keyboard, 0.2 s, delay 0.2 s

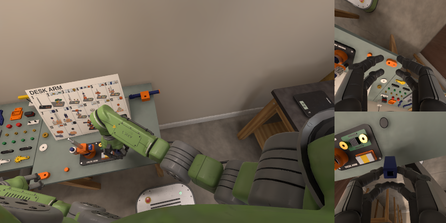R -228 756 200, -2 97 -25, 100 0 -7, 22, tips 18 -18 146, 18 19 146, -18 4 142, -18 -7 142. L -551 729 55, -11 98 14, -79 0 -61, 27, tips 18 21 146, 18 -22 146, -18 -22 146, -18 21 146. Base. Camera 862, 0 87 49, 100 0 0

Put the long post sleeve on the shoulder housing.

R> a36 r35 w13 e16 x15 thumb 0 -1 1 middle 0 1 1 ring 0 -1 1
